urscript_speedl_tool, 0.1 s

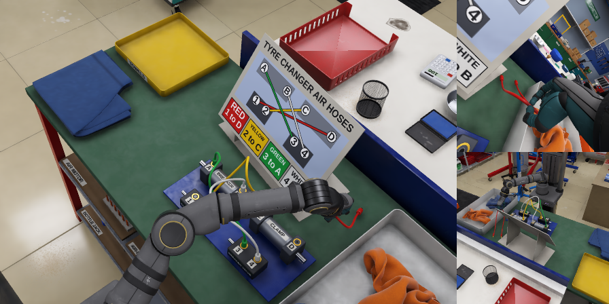R 313 1154 682, 2 100 -3, 85 0 52, 0, tips 15 30 91, 16 45 92, 6 38 53. Base. Camera 1315, 3 80 61, 100 -4 0

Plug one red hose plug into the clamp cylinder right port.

speedl(in_tool([-0.009, -0.026, -0.126, 0.00, 0.00, 0.00]), a=5)
rq_move(255)
set_thumb([0.000, 0.000, 0.000])
set_index([0.000, 0.000, 0.000])
set_middle([0.000, 0.000, 0.000])
set_base([0.000, 0.000, 0.00])
